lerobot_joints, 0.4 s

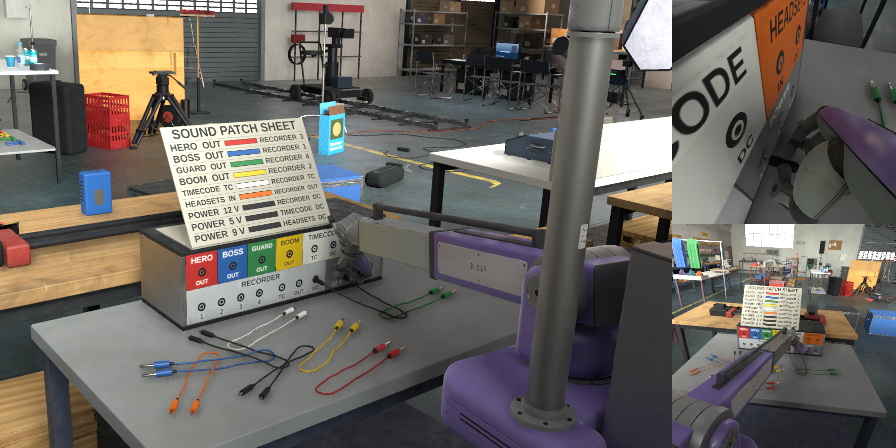R joints 5 81 290 -26 -51 103, 933 -125 45, 50 25 -83, 12 -97 -22, 0, tips 16 38 104, 20 57 104, 7 33 70, -8 29 64, -18 30 57. Torso joints 654. Base. Camera -653 910 751, 81 -52 -28, -53 -85 4
{"j1.pos": 5.1, "j2.pos": 80.6, "j3.pos": 289.8, "j4.pos": -25.8, "j5.pos": -51.4, "j6.pos": 102.9, "grip.pos": 0, "thumb_x.pos": 16.4, "thumb_y.pos": 37.5, "thumb_z.pos": 103.7, "index_x.pos": 20.0, "index_y.pos": 56.8, "index_z.pos": 103.5, "middle_x.pos": 7.0, "middle_y.pos": 32.9, "middle_z.pos": 70.3, "ring_x.pos": -8.3, "ring_y.pos": 29.4, "ring_z.pos": 64.0, "little_x.pos": -17.9, "little_y.pos": 30.4, "little_z.pos": 56.8, "t1.pos": 654.5, "forward.pos": 0.0, "left.pos": 0.0, "turn_left.pos": 0.0}

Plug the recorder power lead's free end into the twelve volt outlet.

{"j1.pos": 5.1, "j2.pos": 80.6, "j3.pos": 291.1, "j4.pos": -25.8, "j5.pos": -51.4, "j6.pos": 102.9, "grip.pos": 0, "thumb_x.pos": 20.0, "thumb_y.pos": 53.4, "thumb_z.pos": 93.0, "index_x.pos": 22.0, "index_y.pos": 42.5, "index_z.pos": 93.8, "middle_x.pos": 6.9, "middle_y.pos": 32.9, "middle_z.pos": 70.1, "ring_x.pos": -8.3, "ring_y.pos": 28.4, "ring_z.pos": 62.0, "little_x.pos": -17.1, "little_y.pos": 30.5, "little_z.pos": 57.0, "t1.pos": 654.5, "forward.pos": 0.2, "left.pos": -0.2, "turn_left.pos": 0.0}
